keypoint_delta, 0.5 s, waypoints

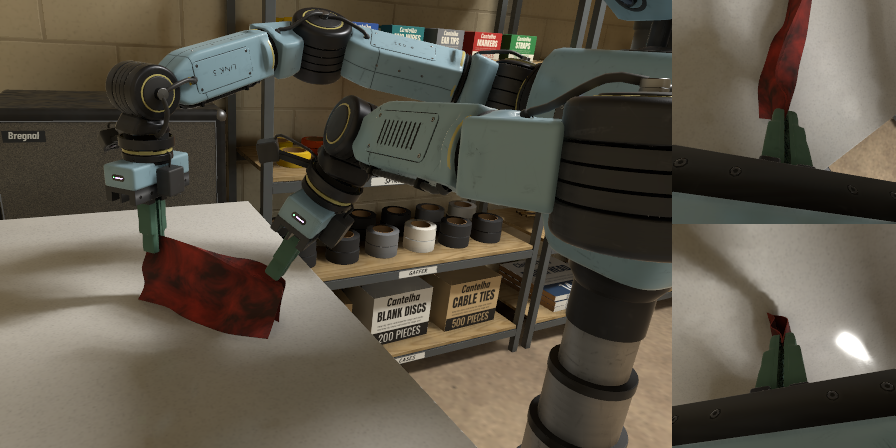R -239 285 663, 0 100 1, 35 -1 94, 3. L -57 280 594, -45 87 18, 36 0 93, 2. Camera 370, 2 34 94, 100 -6 0

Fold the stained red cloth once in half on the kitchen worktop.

R515552543500500496503500504 L516551543503500504500500496
